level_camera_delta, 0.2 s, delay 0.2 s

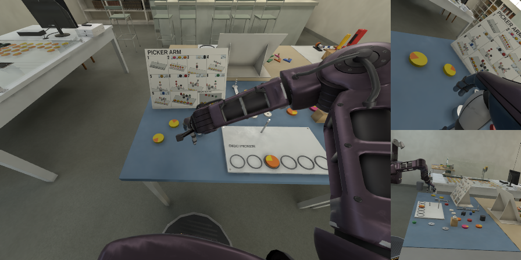R -19 424 320, 1 100 0, -39 1 92, 66, tips 12 0 104, 20 79 105, 6 78 105, -8 34 55, -18 33 50. Base. Camera 513, 0 78 63, 100 0 0

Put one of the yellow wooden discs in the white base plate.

R402507527500450501501t500500500i500500500m500500500l500500500 B500500500
